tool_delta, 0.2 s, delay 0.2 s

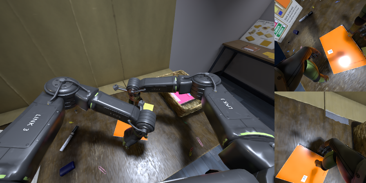R -32 548 351, -9 87 -49, 17 50 85, 30, tips 15 24 124, 21 69 126, 4 69 126, -12 70 122, -27 72 110. L -1 543 181, 34 94 2, 94 -34 4, 80, tips 15 1 124, 21 -94 125, 4 -94 125, -13 -95 121, -28 -96 107. Base. Head -8 46. Camera 1353, 0 72 69, 100 0 0

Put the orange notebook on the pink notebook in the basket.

R501516540500500500499t500500500i500500500m500500500r500500500l500500500 L504485537500499499499t500500500i500500500m500500500l500500500 B500500500 E501500
